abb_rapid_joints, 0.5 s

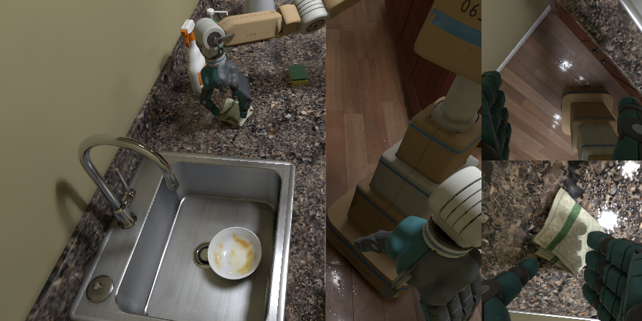R joints 38 37 57 -144 104 22, 570 -481 936, -8 6 -100, -86 50 10, 66, tips 0 -47 180, 43 45 183, 14 45 183, -14 45 183, -43 45 183. L joints 53 15 64 18 -115 99, 651 242 1036, 0 0 -100, 0 -100 0, 156, tips 0 97 180, 43 -93 183, 14 -93 183, -14 -93 183, -43 -93 183. Torso joints 630. Camera 974 258 1650, -32 -56 -77, -81 58 -8
T_ROB_R: MoveAbsJ [37.8,37.4,57.1,-144.3,103.6,22.0], vmax, fine, tool0;
T_ROB_R: g_MoveTo 65.8;
T_ROB_R: Set_thumb [0.0,-46.9,180.1];
T_ROB_R: Set_index [42.7,44.8,183.3];
T_ROB_R: Set_middle [14.2,44.8,183.3];
T_ROB_R: Set_ring [-14.2,44.8,183.3];
T_ROB_R: Set_little [-42.7,44.8,183.3];
T_ROB_L: MoveAbsJ [52.6,15.2,64.4,17.7,-115.0,99.4], vmax, fine, tool0;
T_ROB_L: g_MoveTo 156.4;
T_ROB_L: Set_thumb [0.0,96.6,180.2];
T_ROB_L: Set_index [42.7,-93.4,183.4];
T_ROB_L: Set_middle [14.2,-93.4,183.4];
T_ROB_L: Set_ring [-14.2,-93.4,183.4];
T_ROB_L: Set_little [-42.7,-93.4,183.4];
Set_torso [629.6];

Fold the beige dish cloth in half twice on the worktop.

T_ROB_R: MoveAbsJ [35.3,38.1,61.7,-145.3,103.6,4.1], vmax, fine, tool0;
T_ROB_R: g_MoveTo 80.0;
T_ROB_R: Set_thumb [0.0,-56.5,180.1];
T_ROB_R: Set_index [42.7,53.2,183.3];
T_ROB_R: Set_middle [14.2,53.2,183.3];
T_ROB_R: Set_ring [-14.2,53.2,183.3];
T_ROB_R: Set_little [-42.7,53.2,183.3];
